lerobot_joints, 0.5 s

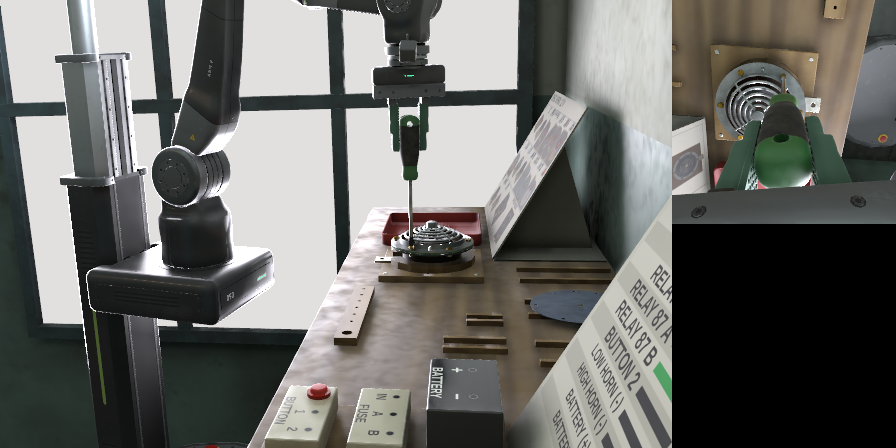R joints 5 26 73 0 80 63, 544 -106 223, 1 0 -100, -92 -38 0, 31. Torso joints 424. Base. Camera 893 -1253 378, -38 90 -23, 93 38 -4
{"j1.pos": 4.7, "j2.pos": 25.7, "j3.pos": 73.4, "j4.pos": -0.2, "j5.pos": 80.5, "j6.pos": 62.8, "grip.pos": 29, "t1.pos": 423.8, "forward.pos": 0.0, "left.pos": 0.0, "turn_left.pos": 0.0}

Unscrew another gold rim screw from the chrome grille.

{"j1.pos": 5.1, "j2.pos": 25.8, "j3.pos": 73.7, "j4.pos": 0.2, "j5.pos": 80.4, "j6.pos": 0.5, "grip.pos": 19, "t1.pos": 423.6, "forward.pos": 0.0, "left.pos": -0.1, "turn_left.pos": 0.0}
